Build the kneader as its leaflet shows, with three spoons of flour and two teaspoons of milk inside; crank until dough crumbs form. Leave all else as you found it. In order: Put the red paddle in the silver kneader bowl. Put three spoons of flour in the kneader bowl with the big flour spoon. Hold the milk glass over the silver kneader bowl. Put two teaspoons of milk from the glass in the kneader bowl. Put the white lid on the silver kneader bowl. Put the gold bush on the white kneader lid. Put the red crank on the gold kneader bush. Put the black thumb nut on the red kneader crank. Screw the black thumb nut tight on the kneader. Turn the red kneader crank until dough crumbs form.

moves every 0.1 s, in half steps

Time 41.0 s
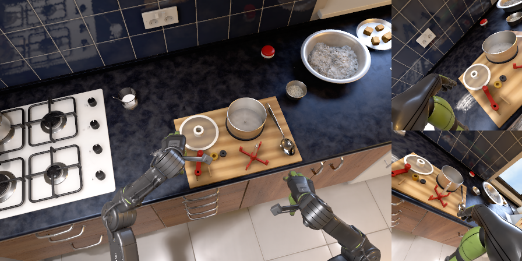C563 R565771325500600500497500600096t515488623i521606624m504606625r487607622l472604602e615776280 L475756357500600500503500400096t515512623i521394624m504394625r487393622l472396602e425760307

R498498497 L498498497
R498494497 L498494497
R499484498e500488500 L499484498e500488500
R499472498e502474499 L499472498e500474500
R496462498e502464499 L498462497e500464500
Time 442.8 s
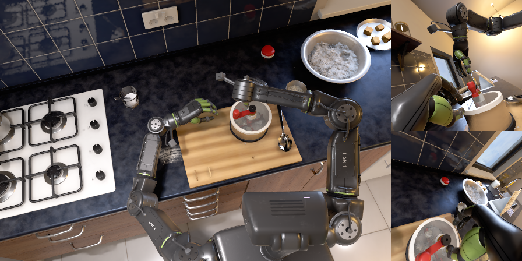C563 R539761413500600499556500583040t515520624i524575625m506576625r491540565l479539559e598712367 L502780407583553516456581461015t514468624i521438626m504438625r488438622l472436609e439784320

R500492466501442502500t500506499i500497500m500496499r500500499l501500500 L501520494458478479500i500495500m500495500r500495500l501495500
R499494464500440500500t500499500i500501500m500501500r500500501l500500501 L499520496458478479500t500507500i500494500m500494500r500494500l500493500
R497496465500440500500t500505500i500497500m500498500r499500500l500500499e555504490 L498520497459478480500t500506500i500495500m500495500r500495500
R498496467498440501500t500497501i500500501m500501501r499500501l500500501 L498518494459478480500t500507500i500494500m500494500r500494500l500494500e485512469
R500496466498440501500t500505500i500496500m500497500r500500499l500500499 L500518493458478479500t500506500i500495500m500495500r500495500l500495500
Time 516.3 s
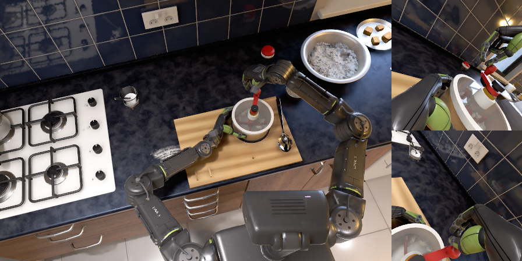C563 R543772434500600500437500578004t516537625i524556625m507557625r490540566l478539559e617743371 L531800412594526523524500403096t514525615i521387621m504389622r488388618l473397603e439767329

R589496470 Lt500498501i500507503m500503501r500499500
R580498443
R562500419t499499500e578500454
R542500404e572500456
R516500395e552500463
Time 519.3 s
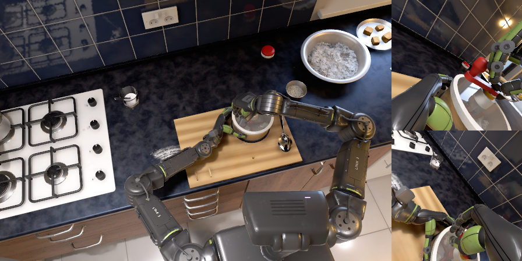C563 R528772403500600500437500578004t515537624i524556625m506557626r490540566l478539559e618742371 L531800412594526523524500403096t515524616i521387621m504389623r488388618l473397603e439767329

R501498502m501500499
R490498534
R478500575
R489500599
R516498602m500502501
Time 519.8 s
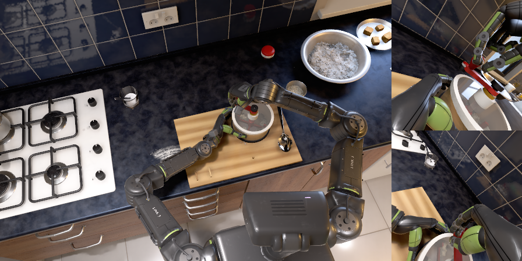C563 R526773417501600500437501578004t515537624i524556625m507556625r490540566l478539559e611742373 L531800412594526523524500403096t515524616i521387621m504389623r488388618l473397603e439767329

R545496591
R564498572m499501501
R579498549e536504492
R587500522m500499500e553502484
R589498490t499500500e570502474
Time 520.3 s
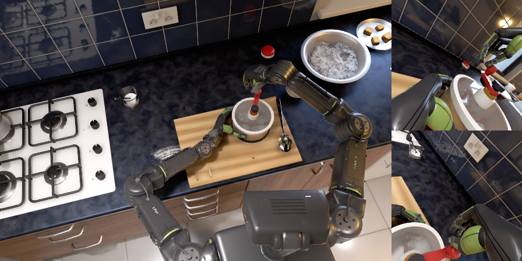C563 R543773434500600500437500578004t516538624i524556625m506557626r490540566l478539559e618743371 L531800412594526523524500403096t515524616i520387621m504389623r488388618l473397603e439767328

R587498460
R577494433t498499500
R561496410
R538500394t499498500
R515498391 Lt500499500i501507503m499503501r500499500
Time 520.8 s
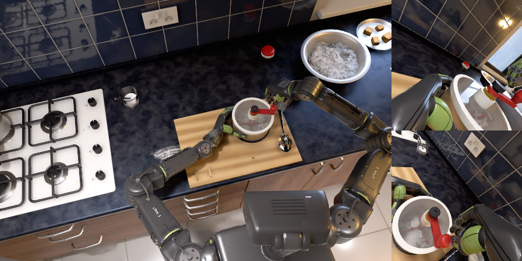C563 R561773415500600501437499578003t514538624i524556625m506557626r490540566l478539559e640745358 L531800412594526523524500403096t515524616i520387621m504389623r488388618l473397603e439767328

R487498396
R461500405e498494501
R439500421t501500501e475488520
R424496439
R413496468t501501500
